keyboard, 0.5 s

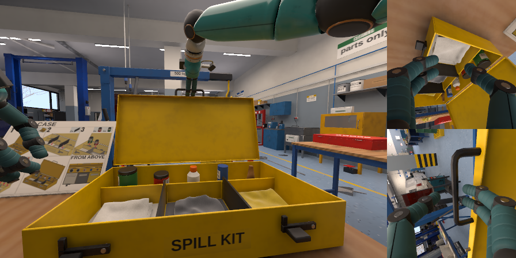R -17 -148 571, -11 47 88, 6 88 -47, 34, tips 0 -26 145, 12 25 146, -12 25 146. L -260 57 200, 22 90 39, -50 -24 83, 40, tips 0 29 146, 12 -28 147, -12 -28 147. Base. Head -8 3. Camera 1111, 0 5 100, 100 0 0

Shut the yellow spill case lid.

R> a1 f1 w5 x5 thumb 0 4 1 index 0 -4 1 middle 0 -4 1
